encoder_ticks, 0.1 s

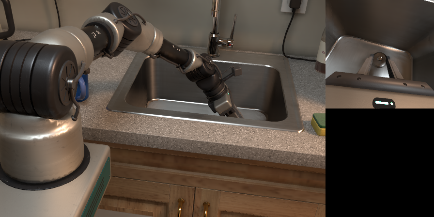R joints 1 93 -47 51 18 32 71, 635 -388 32, 8 -61 -79, -99 -13 0, 48. Torso joints 280. Camera -523 -283 766, 85 12 -50, 16 -99 3
2059,3105,1508,2631,2251,2417,2854,48,280

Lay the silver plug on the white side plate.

2056,3104,1508,2639,2252,2407,2857,8,280
